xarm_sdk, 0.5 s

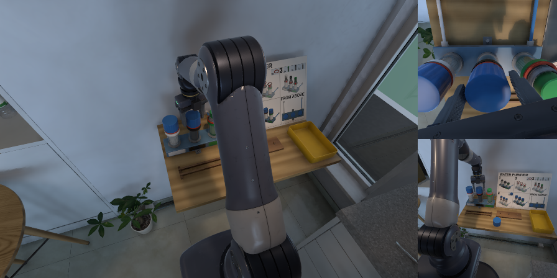R 589 18 155, 0 0 -100, 30 -96 0, 70. Base. Head -17 50. Camera 15 131 719, 62 -19 -76, -30 -95 0
arm.set_servo_cartesian([589.2, 18.0, 155.4, -179.9, 0.2, 17.3])
arm.set_gripper_position(538)
base.move(0.0, 0.0, 0.0)
head.move(-17.3, 49.8)

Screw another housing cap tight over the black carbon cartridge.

arm.set_servo_cartesian([589.3, 17.4, 154.8, -179.8, -0.2, 73.4])
base.move(0.1, 0.0, 0.0)
